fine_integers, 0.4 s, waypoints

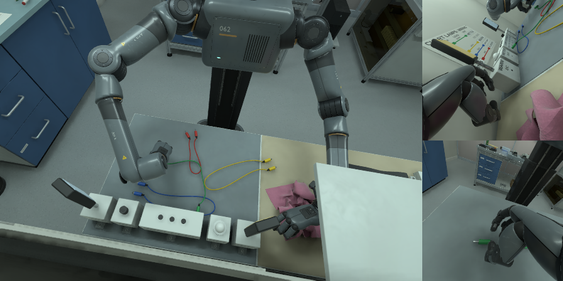R 443 -283 31, -3 -31 -95, -97 25 -5, 11, tips 17 27 108, 26 65 109, 6 44 75, -13 40 67. L 678 199 74, 50 -27 -82, -20 89 -41, 11, tips 17 -27 108, 26 -66 109, 6 -44 75, -13 -40 67. Base. Camera 782 -77 793, -51 1 -86, -10 99 7
44343,-28268,3063,17725,-22962,3379,1137,1696,2665,10776,2564,6548,10908,560,4355,7450,-1311,4034,6668,67810,19852,7444,-4176,25841,-4959,1077,1718,-2741,10769,2567,-6568,10884,560,-4369,7464,-1311,-4036,6685,0,0,0

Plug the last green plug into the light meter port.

44450,-28766,-500,18248,-22602,3452,1155,1703,2655,10778,2583,6502,10861,560,4376,7389,-1334,4076,6629,67829,19861,7421,-4176,25844,-4956,1046,1671,-2716,10728,2553,-6509,10861,560,-4375,7436,-1314,-4041,6728,5,0,2
